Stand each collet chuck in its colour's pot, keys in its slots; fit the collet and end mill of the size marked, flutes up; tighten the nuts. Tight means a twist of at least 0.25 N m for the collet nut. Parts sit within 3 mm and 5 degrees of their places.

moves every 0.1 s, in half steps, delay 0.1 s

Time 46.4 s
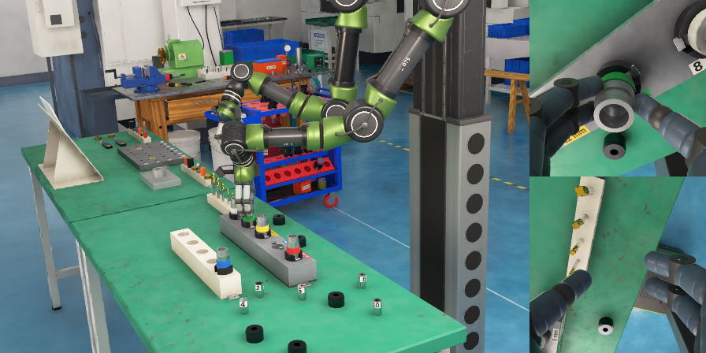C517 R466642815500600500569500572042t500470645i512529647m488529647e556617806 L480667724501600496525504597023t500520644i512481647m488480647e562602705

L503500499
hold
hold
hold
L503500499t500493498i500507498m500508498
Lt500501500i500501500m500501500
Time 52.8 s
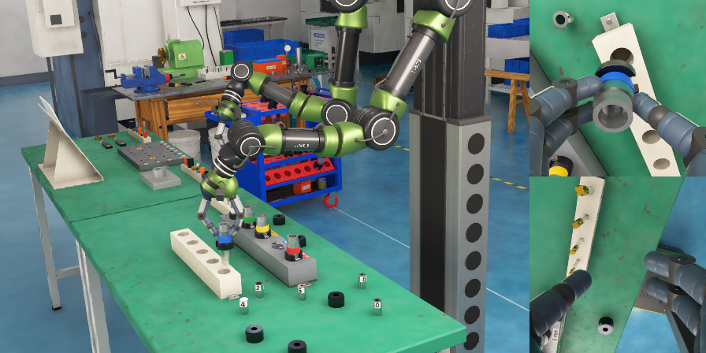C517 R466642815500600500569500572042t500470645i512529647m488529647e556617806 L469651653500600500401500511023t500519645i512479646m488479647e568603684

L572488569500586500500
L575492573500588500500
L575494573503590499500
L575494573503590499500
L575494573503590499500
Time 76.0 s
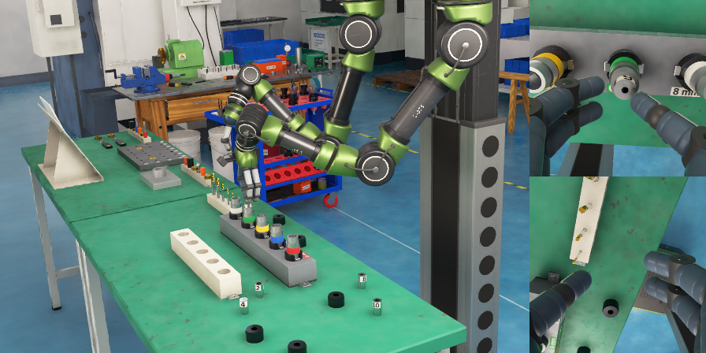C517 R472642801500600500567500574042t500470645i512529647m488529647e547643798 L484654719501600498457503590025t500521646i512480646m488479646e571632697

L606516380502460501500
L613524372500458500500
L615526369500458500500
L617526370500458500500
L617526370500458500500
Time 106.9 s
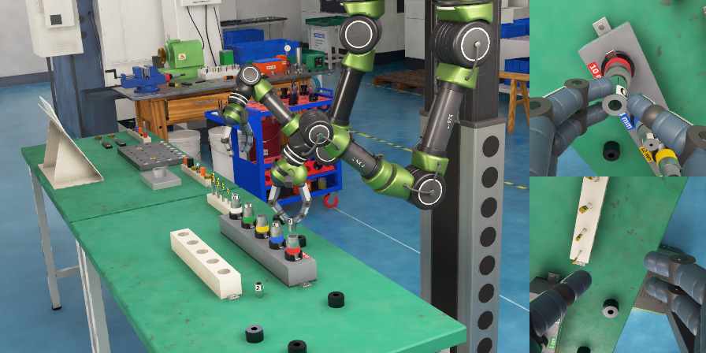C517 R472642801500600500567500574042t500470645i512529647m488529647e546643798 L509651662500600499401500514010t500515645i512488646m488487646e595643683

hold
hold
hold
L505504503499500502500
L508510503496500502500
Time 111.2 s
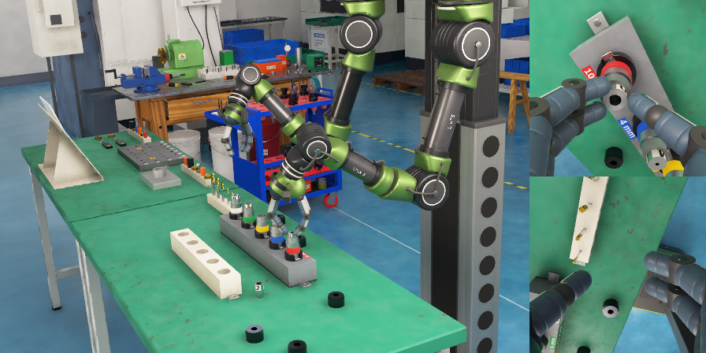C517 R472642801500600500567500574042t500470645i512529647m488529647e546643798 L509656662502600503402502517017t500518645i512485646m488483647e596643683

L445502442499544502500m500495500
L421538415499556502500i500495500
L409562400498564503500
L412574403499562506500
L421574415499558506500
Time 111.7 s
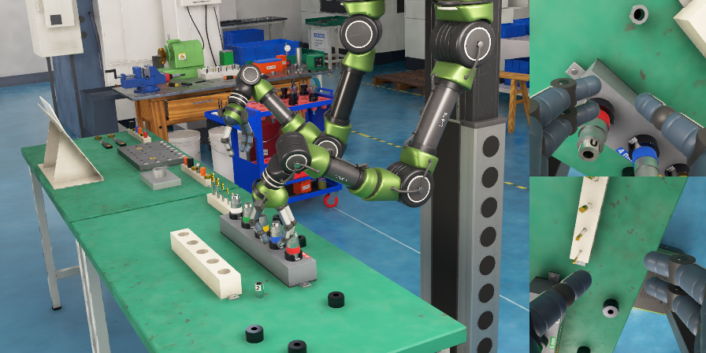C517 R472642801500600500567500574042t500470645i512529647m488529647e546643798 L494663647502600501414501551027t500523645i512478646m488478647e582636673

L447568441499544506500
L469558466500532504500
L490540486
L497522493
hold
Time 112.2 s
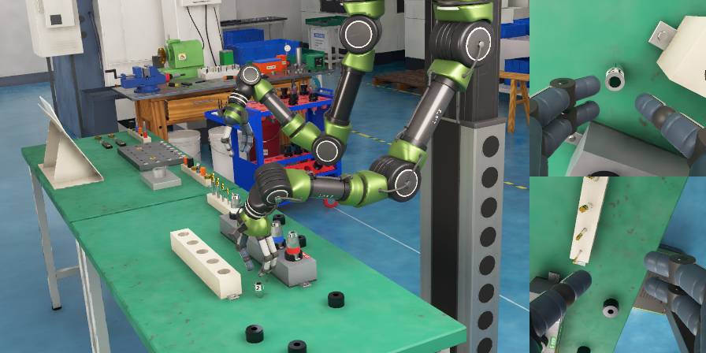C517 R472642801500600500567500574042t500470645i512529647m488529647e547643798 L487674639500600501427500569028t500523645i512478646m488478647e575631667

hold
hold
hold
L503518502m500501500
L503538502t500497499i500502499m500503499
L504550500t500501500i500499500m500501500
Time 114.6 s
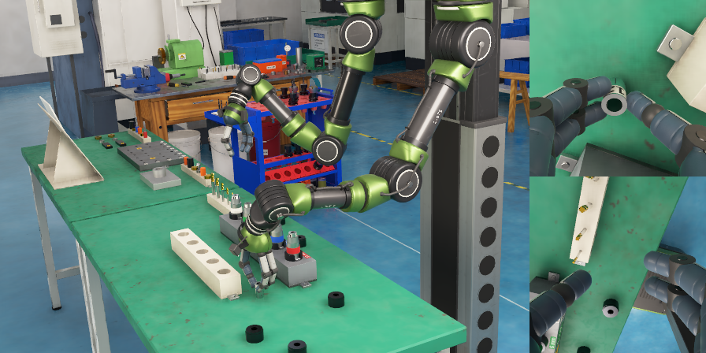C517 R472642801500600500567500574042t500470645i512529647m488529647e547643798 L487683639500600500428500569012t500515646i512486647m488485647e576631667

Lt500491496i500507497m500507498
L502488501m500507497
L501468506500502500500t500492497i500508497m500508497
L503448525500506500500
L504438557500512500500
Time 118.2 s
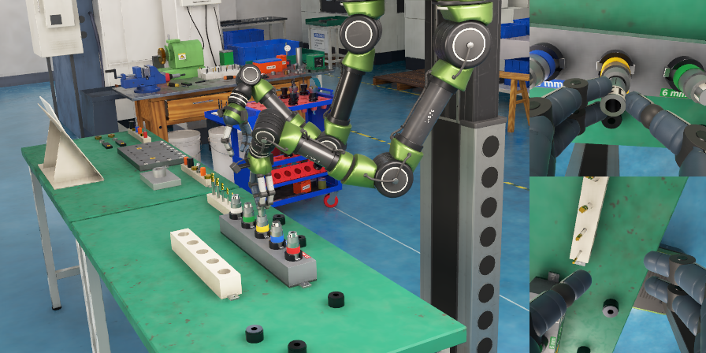C517 R472642801500600500567500574042t500470645i512529647m488529647e546643798 L490655703498600502456497590010t500513645i512487646m488485647e578636690

L502504501
hold
L504502498
hold
L507500497
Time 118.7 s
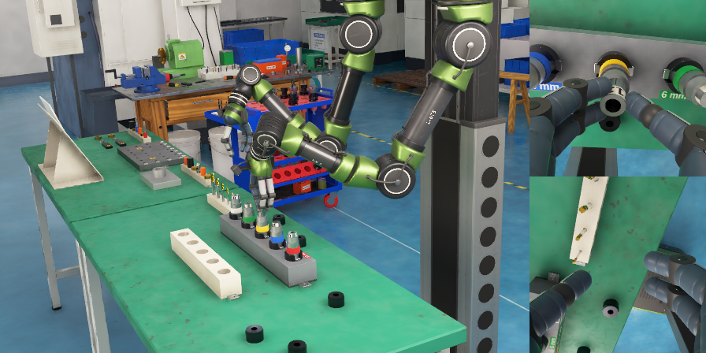C517 R472642801500600500567500574042t500470645i512529647m488529647e546643798 L490656703496600503456496590010t500513645i512487646m488485647e579636690

L507500497
L506502499
hold
L503502499
Lt500494498i500506498
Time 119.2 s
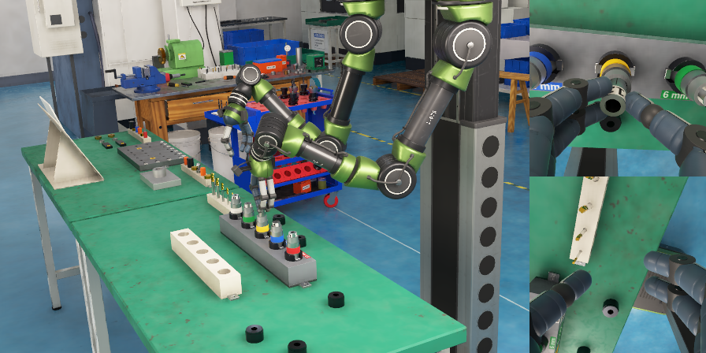C517 R472642801500600500567500574042t500470645i512529647m488529647e547643798 L490656703496600503456496590010t500513645i512487646m488485647e579637690

Lt500495499i500505499m500507498
hold
Lt500494498
hold
L503498499498500499500
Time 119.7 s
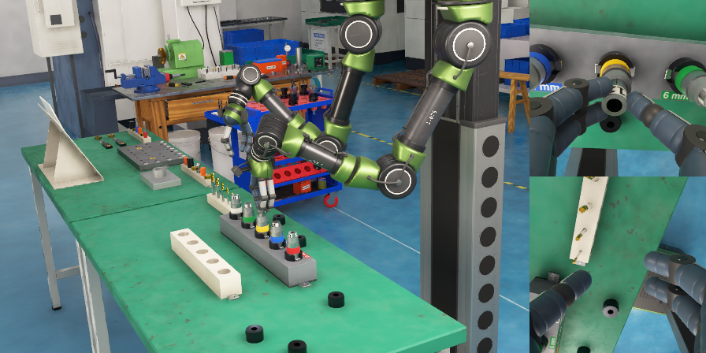C517 R472642801500600500567500574042t500470645i512529647m488529647e546643798 L490656703496600503456496590011t500514646i512487647m488486647e579637690

L501500498496500495500
L500500500494500491500t500493497m500506497
L499504502493500489500
L499508502493498489500i500505498
L500510500t500492497
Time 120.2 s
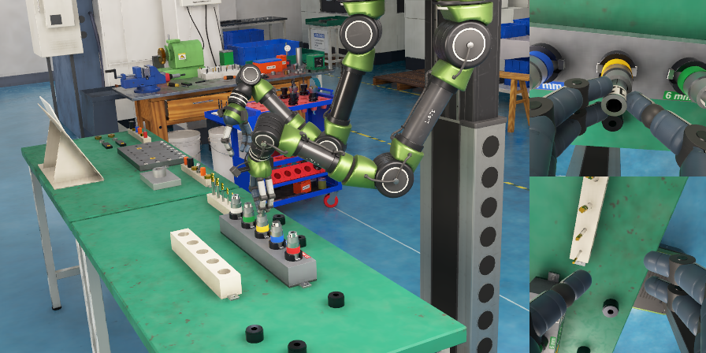C517 R472642801500600500567500574042t500470645i512529647m488529647e547643798 L490657703501600500456501590010t500514646i512487647m488486646e576635691

L503512499
L503510499m500507498
L503508499
L503506499
hold
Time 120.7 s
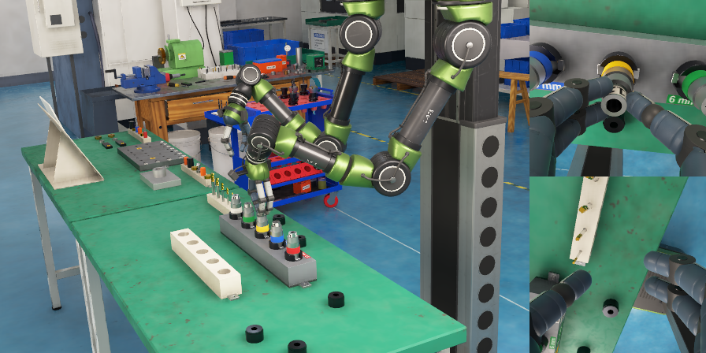C517 R472642801500600500567500574042t500470645i512529647m488529647e547643798 L490659703504600498455503589010t500514645i512487647m488486646e576635691

hold
hold
R501506506503494511500t500504500i500496500m500495500 Lt500494498i500504499m500505498
R500516512504486524500t500505500i500495500m500494500 Lt500498499i500501499m500502499
R498530522505476541500t500505500i500495500m500494500 Lt500501500i500499500m500499500
R495540530507468556500t500505500i500495500m500495500 L504496498t500502500i500498500m500498500
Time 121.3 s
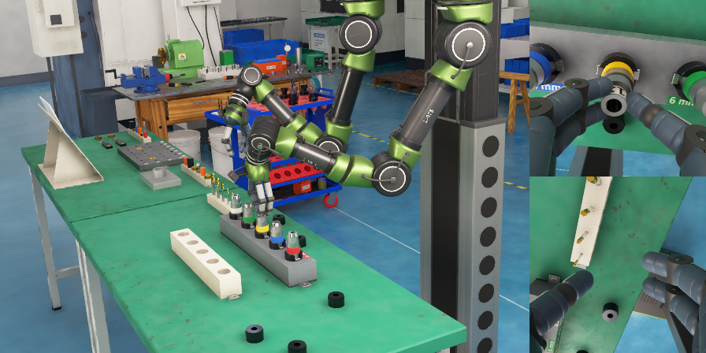C517 R471643802493600501564504577035t500473645i512525647m488525647e552645797 L490659703504600498455503589011t500515646i512487647m488485646e576635691

R494550536510462567500t500503499i500498499m500497499 L504478498500498500500t500503500i500496500m500497500
R493558541510460575500t500506498i500495499m500495498 L509458494500492500500t500504500i500495500m500496500
R491560544511458580500t500501500i500499500m500498500 L527450468500480500500t500507500i500492500m500493500
R490564546512456583500t500503500i500497500m500497500 L553456439500468500500i500494500m500495500
R489564547512454583500t500504499i500497499m500496499 L576470408502458501500m500497500
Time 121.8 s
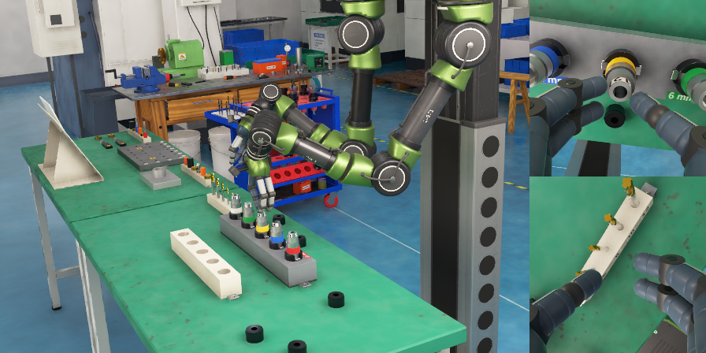C517 R468654810448586498534523591025t500479645i512521646m488520646e574647790 L492654701504600498450503586024t500521646i512481647m488480647e577636689

R489564547512456583500t500499501i500500501m500501501 L593478389501450503500t500501500
R486564548512456583500i500501501m500503501 L601482379499446502500
R486566548513456584500 L604484376499444502500
R484566549513456584500 L605486377498444499500
R482564548512456583500 L606486375498444499500
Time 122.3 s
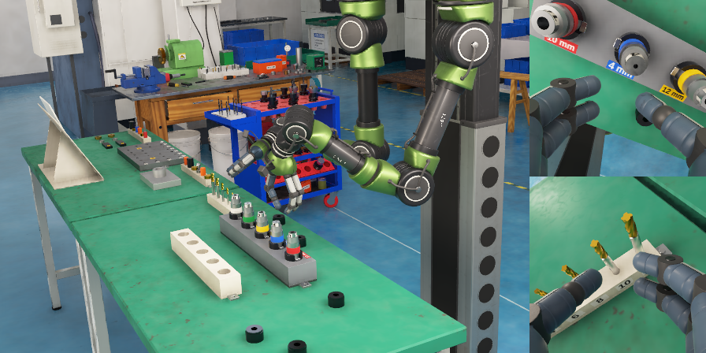C517 R464667819413546480490522597026t500478646i512521647m488521647e574647790 L510650679502600500423502564028t500523646i512478647m488478647e593642684

R480556544511458577500 L606486375498444499500
R479548534510464567500 L605486374497442501500
R475530517506472551500 L605486374497442501500
R476514501505482534500 L606486373497442501500
R483504494504490519500 L607486374497444501500
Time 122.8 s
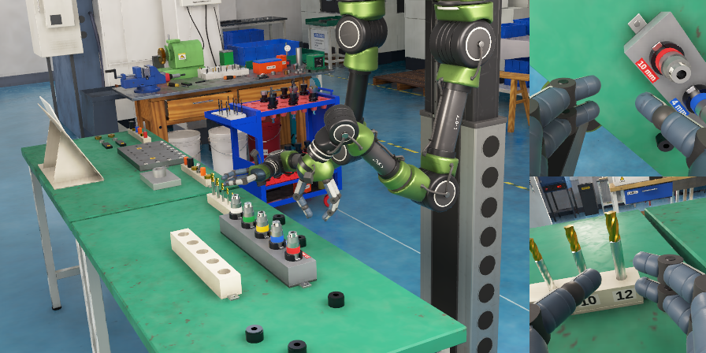C517 R459676825409505458459504591026t500478646i512521647m488521647e558645807 L530647654502600500404501530028t500523646i512478647m488478647e606645681

R490500494 L608486372497444501500
L608486372497444501500
R501498498500498500500 L607486374498444499500
L605486374500444500500
L604486376500444500500
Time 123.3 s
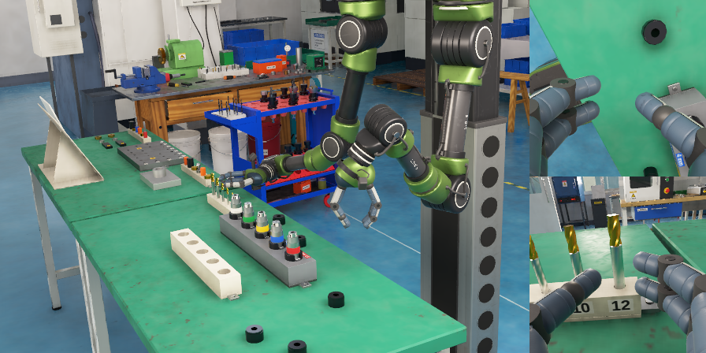C517 R457677825410500456456500590026t500478646i512521647m488521647e556644809 L551644629500600501400500491028t500523646i512478647m488478647e611645678

L596488385497448501500
L584490399497454501500
L567492419498464499500
L552494440498474499500
L532496464498484499500
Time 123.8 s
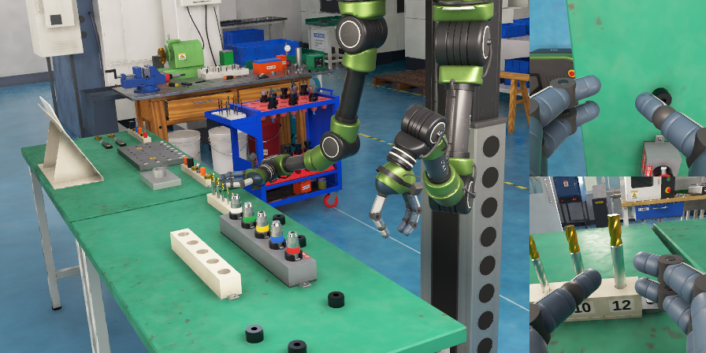C517 R458677824411500455455500589026t500478646i512521647m488521647e556644809 L568642608499600501408500460028t500523646i512478647m488478647e613644671

hold
hold
L504498498
hold
hold
R482500491
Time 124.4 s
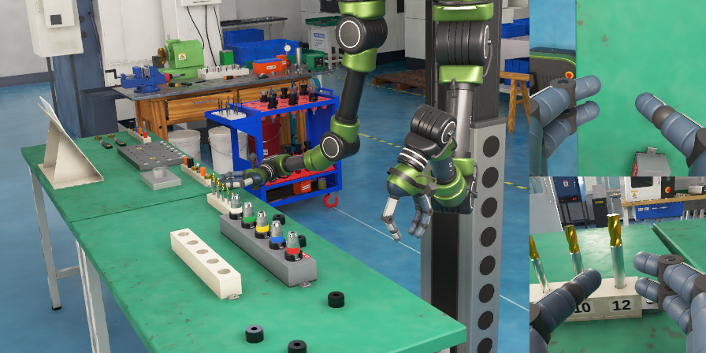C517 R457677825411500455455500589026t500478646i512521647m488521647e556644809 L570642605500600500410500455028t500523646i512478647m488478647e613644671

R466500483
R454500479
R457498478500502500500
R472498485
hold
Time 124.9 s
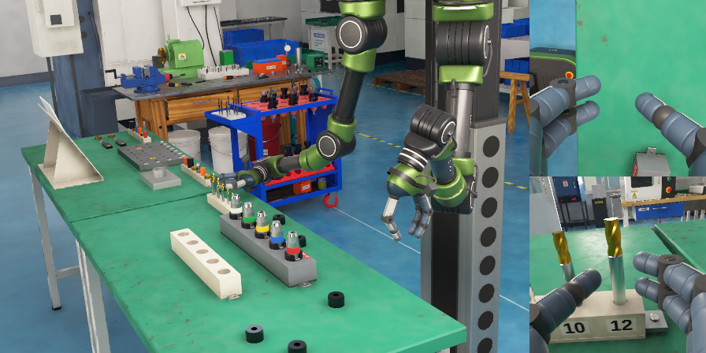C517 R450677821410500456456500590026t500478646i512521647m488521647e552643809 L570642605500600500410500456028t500523646i512478647m488478647e613644671

R497498498
hold
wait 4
R501498503
hold
hold
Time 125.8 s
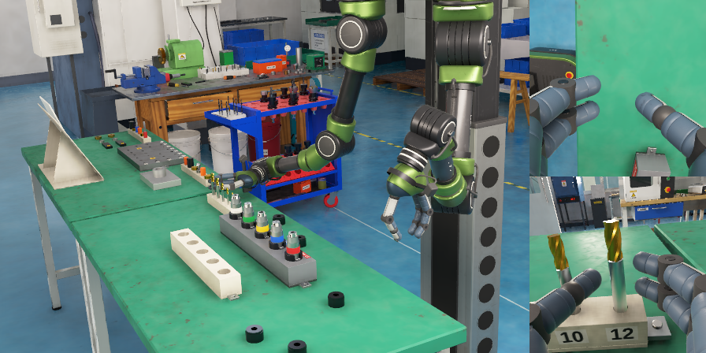C517 R449677821410500456456500590026t500478646i512521647m488521647e552643809 L570642605500600500410500456028t500523646i512478647m488478647e613644671

hold
hold
Rt500505500i500495500m500494500
hold
Rt500506500i500494500m500494500
Rt500506500i500494500m500494500
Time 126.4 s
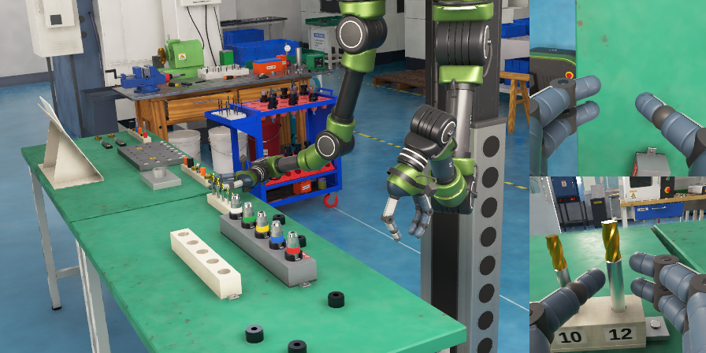C517 R449677821410500456456500590016t500483646i512516647m488516647e552643810 L570642605500600500410500456028t500523646i512478647m488478647e613644671

Rt500506500i500494500m500494500
Rt500506500i500494500m500494500
Rt500501500i500499500m500494500
R503496499t500504498i500497498m500497498
R503480499t500507496i500494497m500495497
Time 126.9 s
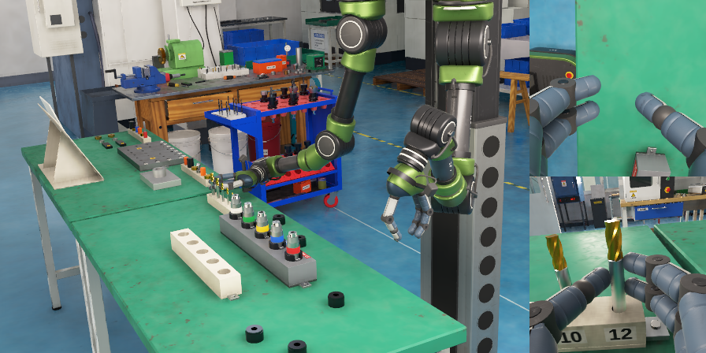C517 R449677821410500456456500590009t500486646i512512647m488511648e552643810 L570642605500600500410500456028t500523646i512478647m488478647e613644671

R503460499t500509496
R503442499500498500500m500494498
R503426499500496500500
R503406499499492502500
R504388493499488502500
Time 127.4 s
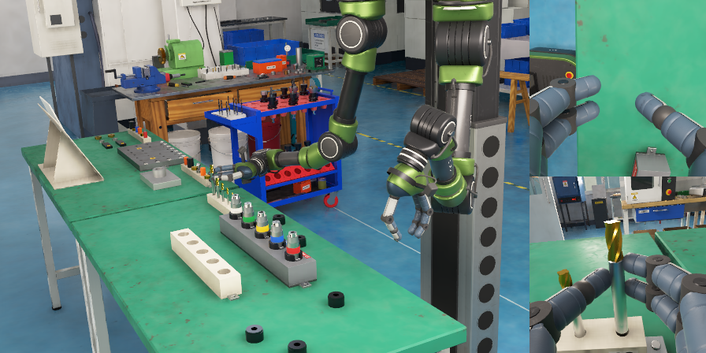C517 R449666821411500454454500589008t500487645i512512647m488512647e554644807 L570642605500600500410500456028t500523646i512478647m488478647e613644671

R516388460499484502500
R529398419500480500500
R543422383500480500500
R551440362499478502500
R557456352499478502500
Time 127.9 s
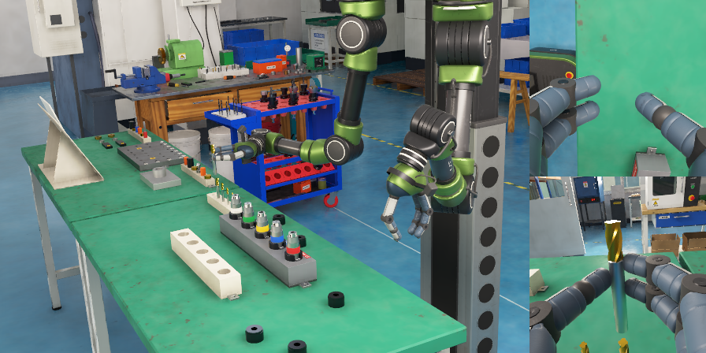C517 R454647805417501444444500583008t500487645i512512647m488512647e561646800 L570642605500600500410500455028t500523646i512478647m488478647e613644671

R558466350499478502500
R557474349499478502500
R557480349499478502500
R558484347499480502500
R558488347499480502500
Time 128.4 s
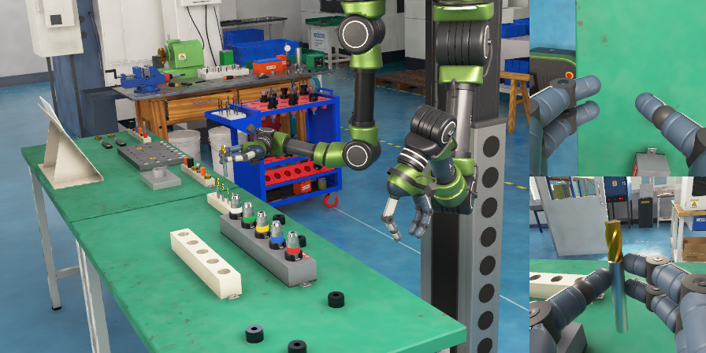C517 R465642774426500433433500574008t500487645i512512647m488512647e574647790 L570642605500600500410500456028t500523646i512478647m488478647e613644671

R558490347499478502500
R558490347499478502500
R558492347500478500500
R558492347500478500500
R558492347500478500500
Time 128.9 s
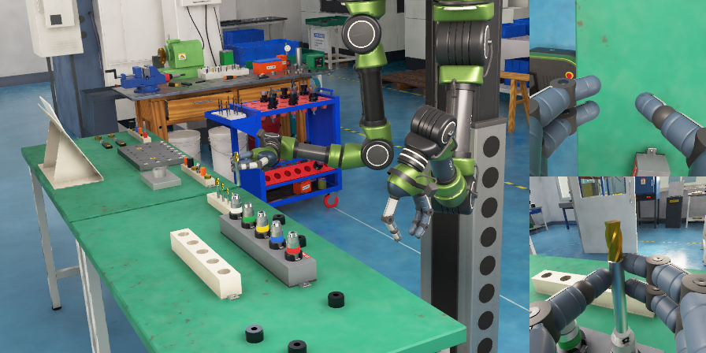C517 R477640743436500423423500564008t500487645i512512647m488512647e585647790 L570642605500600500410500456028t500523646i512478647m488478647e613644671

R558492347499478502500
R557494349499478502500
R554498354499480502500
R546510373500482500500
R538524398500484500500
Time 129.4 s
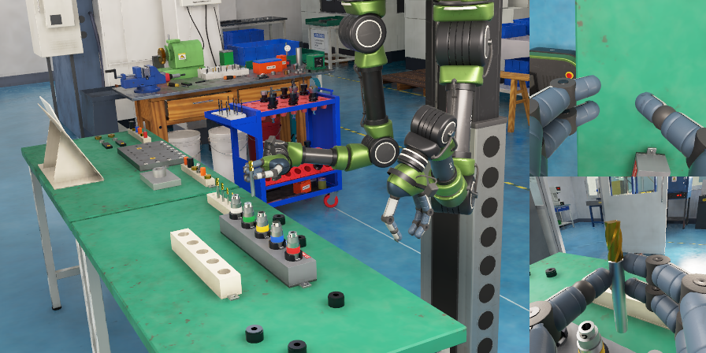C517 R488639713447500415415500553008t500487645i512512647m488512647e585646794 L570642605500600500410500456028t500523646i512478647m488478647e613644671

R526536436500488500500
R514540466500492500500
R505530489
hold
R502506501
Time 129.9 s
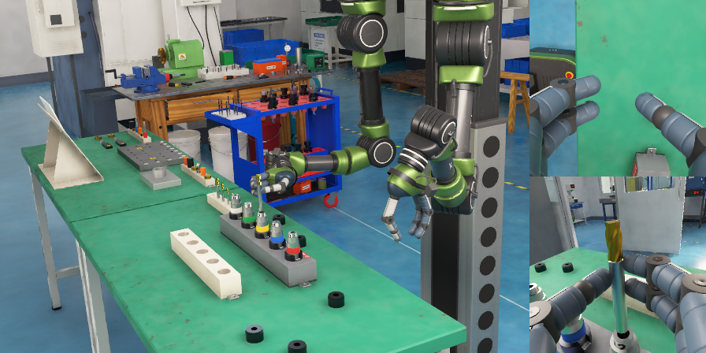C517 R491646705452500413413500548008t500487645i512512647m488512647e582647795 L570642605500600500410500456028t500523646i512478647m488478647e613644671

hold
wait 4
R501498503
Rt500507498m500493497
hold
R501498503
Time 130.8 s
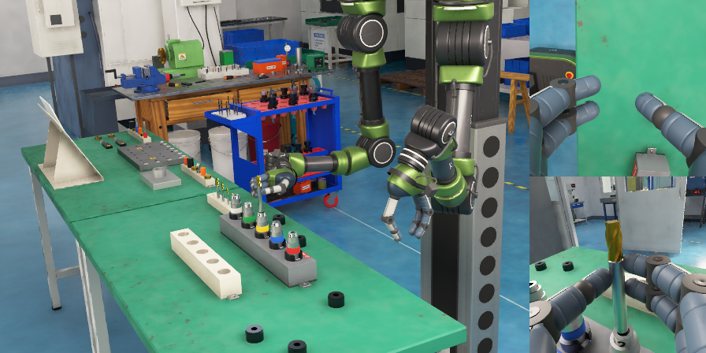C517 R491646705452500412412500548008t500487646i512512647m488511647e582647795 L570642605500600500410500456028t500523646i512478647m488478647e613644671

hold
hold
R501500503
R498500503
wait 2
R501502503
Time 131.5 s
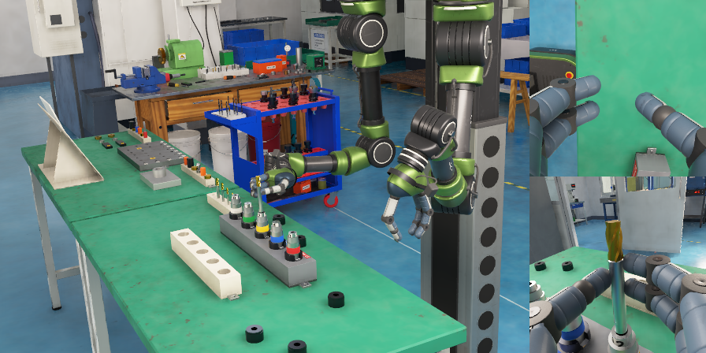C517 R490646705452500412412500548008t500487646i512512647m488511647e582647794 L570642605500600500410500456028t500523646i512478647m488478647e613644671

R501504503
R502504501
hold
hold
R501500503
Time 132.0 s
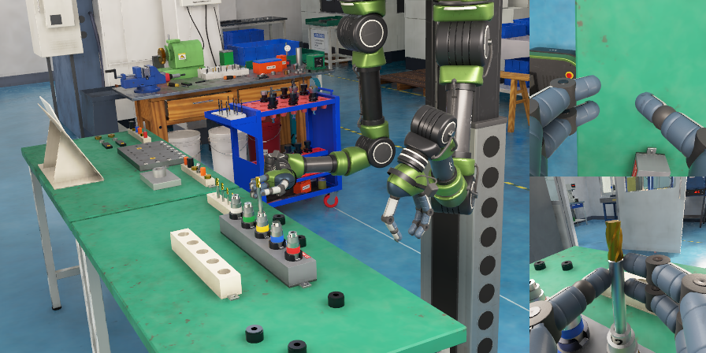C517 R490647705452500412412500548008t500487646i512512647m488511647e582647794 L570642605500600500410500456028t500523646i512478647m488478647e613644671

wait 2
R503500502
R505504503
R505508503
R505512503
R502518504
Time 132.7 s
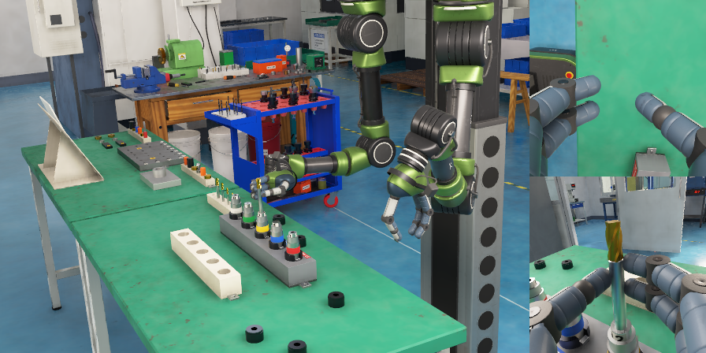C517 R491648705452500412412500548008t500487646i512512647m488511647e582647795 L570642605500600500410500456028t500523646i512478647m488478647e613644671

R502522504
R501526503
R502526501
R502522501
R502518501
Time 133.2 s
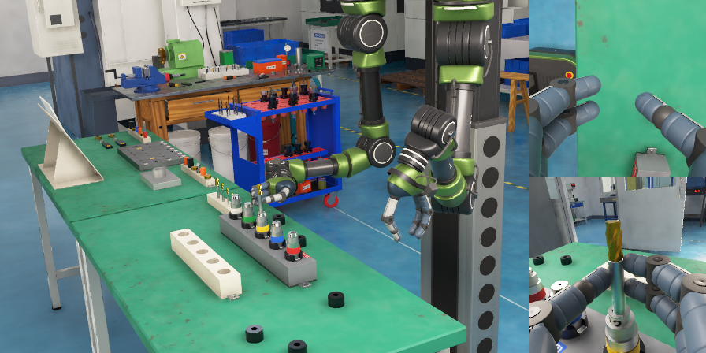C517 R491653705452500412412500548008t500487646i512512647m488511647e582647794 L570642605500600500410500456028t500523646i512478647m488478647e613644671

hold
hold
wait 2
Rt500505498i500496499m500496498
Rt500502499i500499499m500498499
Rt500499500i500501500m500501500
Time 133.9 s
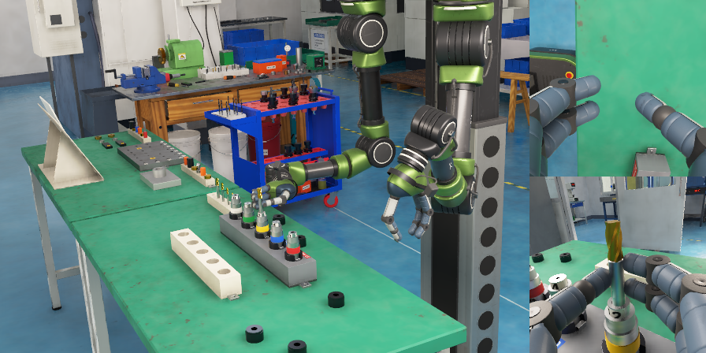C517 R491655705452500412412500548008t500487646i512512647m488511647e582647794 L570642605500600500410500456028t500523646i512478647m488478647e613644671

R503498507t500498500i500502500m500502500
R513498525t500497500i500503500m500503500
R522500547t500496500i500505500m500504500
R523508580500508500500t500492500i500508500m500509500
R515516608500518500500
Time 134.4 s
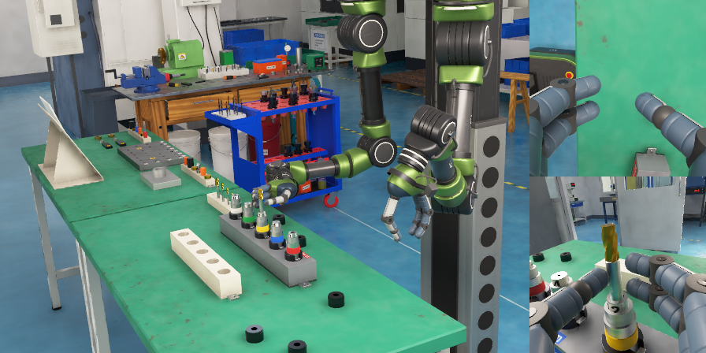C517 R493655709452500413413500548016t500482646i512516647m488515647e587646795 L570642605500600500410500456028t500523646i512478647m488478647e613644671

R497526633500528500500
R482534649499534502500
R471538656499536502500
R466540660500538500500
R465542662500538500500
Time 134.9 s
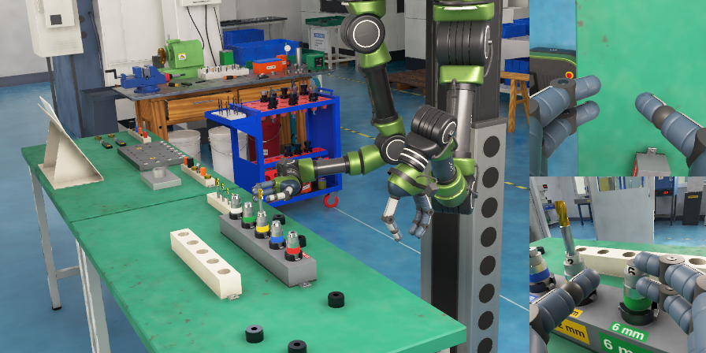C517 R490661737436500423423500564028t500477646i512522647m488522647e597644790 L571642605500600500410500455028t500523646i512478647m488478647e613644671

R465542662500538500500
R464542664500538500500
R464542664500540500500
R464544664500540500500
R463544661500538500500
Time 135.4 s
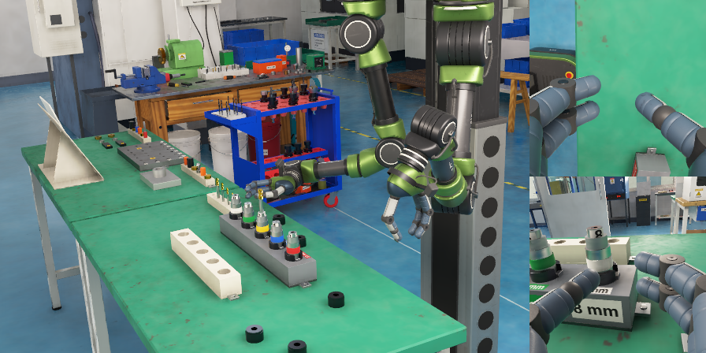C517 R482669769419500442442500581028t500477646i512522647m488522647e592645782 L570642605500600500410500456028t500523646i512478647m488478647e613644671

R463540649500536500500
R463534630500532500500
R461524589500524500500
R459514550501518498500
R470506521
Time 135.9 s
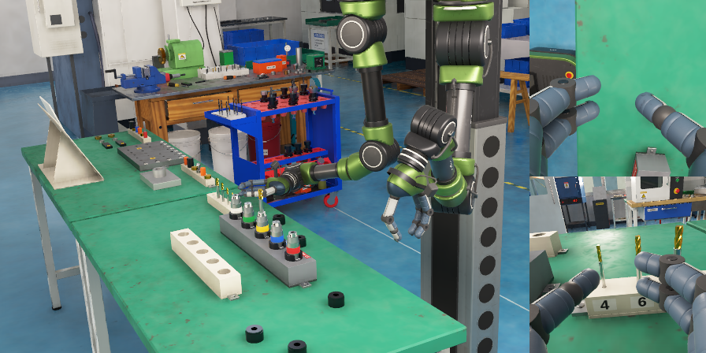C517 R474676794408499460460500592028t500477646i512522647m488522647e582647784 L570642605500600500410500456028t500523646i512478647m488478647e613644671

R484502507
hold
hold
hold
R482500491t500504500i500496500m500496500
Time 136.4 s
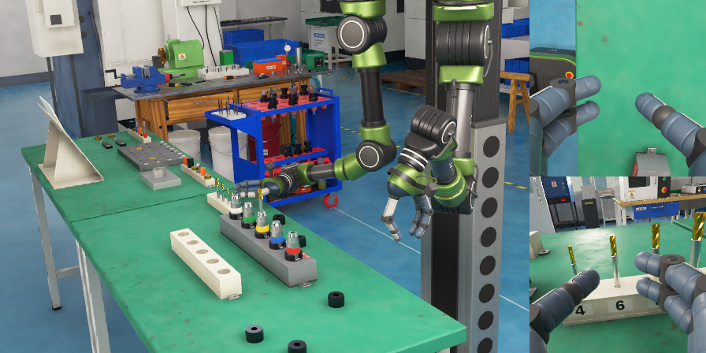C517 R471677796407500463463500593028t500477646i512522647m488522647e582647785 L570642605500600500410500456028t500523646i512478647m488478647e613644671

R466500483t500504499i500497499m500497499
R454500479i500497500m500496500
R455500481t500504499i500497499m500497499
R470500488t500501500i500499500m500499500
Rt500503499i500498499m500498499
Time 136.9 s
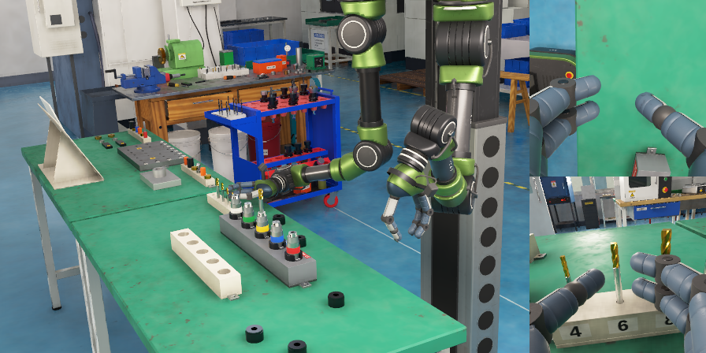C517 R464677792407500464464500593019t500482645i512518646m488518646e579647788 L570642605500600500410500456028t500523646i512478647m488478647e613644671

Rt500499500i500500501m500500501
R500498500
hold
Rt500499501
Rt500503501i500495500m500495500
Rt500504500i500494499m500494499
Rt500505500i500494500m500494500
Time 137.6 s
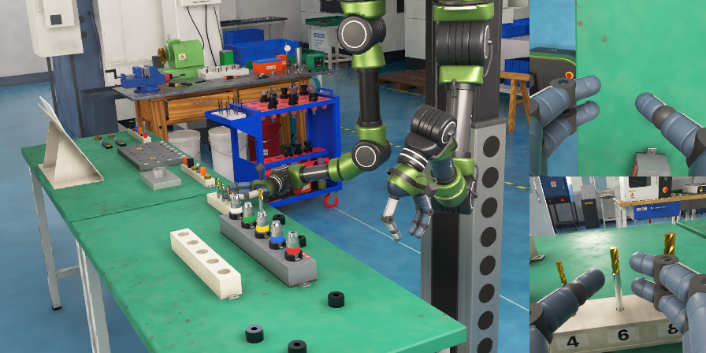C517 R463677792407500463463500593017t500482646i512516647m488516647e578647788 L570642605500600500410500455028t500523646i512478647m488478647e613644671

Rt500505500i500494500m500494500
R502500501t500505500i500495500m500495500
Rt500505500i500494500m500494500
Rt500505500i500494500m500494500
Rt500502499i500498499m500498499
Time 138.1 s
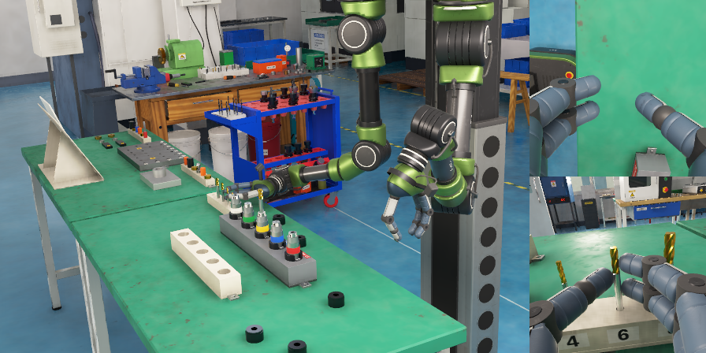C517 R463677792407500463463500593003t500488646i512509647m488509647e578647788 L570642605500600500410500456028t500523646i512478647m488478647e613644671

R502496501t500505497i500496497m500496497
R502480501t500507496i500496497m500495497
R502462501t500508497i500494498m500494498
R502444501499498502500m500494498
R503432499499494502500i500494498
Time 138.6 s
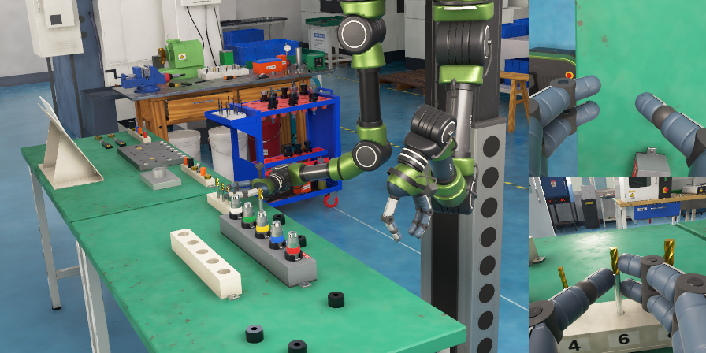C517 R463673792407500463463500593002t500490645i512508647m488508647e579647787 L570642605500600500410500456028t500523646i512478647m488478647e613644671

R504418490499488502500
R509406475500482500500
R518408441500476500500
R528416407499470502500
R536430379499468502500
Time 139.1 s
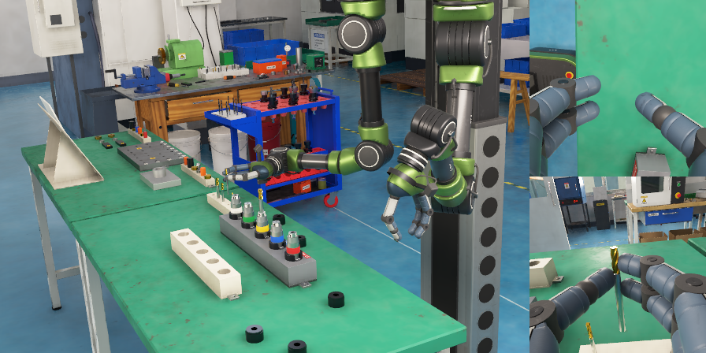C517 R464657786411500454454500589002t500490645i512508647m488508647e582647786 L570642605500600500410500456028t500523646i512478647m488478647e613644671

R540440365499466502500
R541448358499466502500
R543454357499466502500
R541456356499466502500
R542460354500466500500
